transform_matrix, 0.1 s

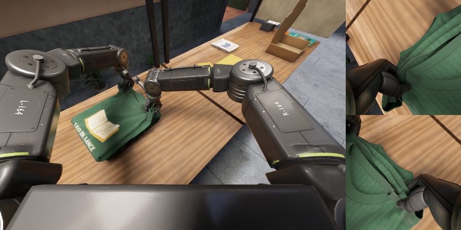R 467 132 908, -38 54 -75, 65 -42 -63, 2, tips 13 32 105, 17 46 106, 3 46 105, -11 40 103, -23 41 92. L 603 274 908, -42 48 -77, -59 50 64, 2, tips 16 -32 105, 18 -47 106, 4 -46 105, -11 -42 103, -23 -42 92. Base. Head 0 56. Camera 126 1 1382, 56 0 -83, 0 -100 0
right matrix: 0.653 0.653 -0.384 0.467 0.732 -0.415 0.539 0.132 0.193 -0.633 -0.750 0.908; gripper: 0.002; thumb: 0.013 0.032 0.105; index: 0.017 0.046 0.106; middle: 0.003 0.046 0.105; ring: -0.011 0.040 0.103; little: -0.023 0.041 0.092
left matrix: -0.689 -0.588 -0.424 0.603 -0.721 0.496 0.484 0.274 -0.074 0.639 -0.766 0.908; gripper: 0.002; thumb: 0.016 -0.032 0.105; index: 0.018 -0.047 0.106; middle: 0.004 -0.046 0.105; ring: -0.011 -0.042 0.103; little: -0.023 -0.042 0.092
base: 0.000 0.000 0.000
head: 0.001 0.978

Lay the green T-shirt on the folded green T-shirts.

right matrix: 0.660 0.649 -0.380 0.471 0.730 -0.433 0.529 0.128 0.178 -0.626 -0.759 0.901; gripper: 0.000; thumb: 0.015 0.053 0.096; index: 0.017 0.034 0.101; middle: 0.004 0.040 0.103; ring: -0.011 0.040 0.102
left matrix: -0.689 -0.588 -0.424 0.607 -0.721 0.498 0.482 0.269 -0.073 0.637 -0.767 0.901; gripper: 0.000; thumb: 0.015 -0.051 0.096; index: 0.017 -0.035 0.101; middle: 0.003 -0.040 0.102; ring: -0.011 -0.041 0.102
head: 0.003 0.978
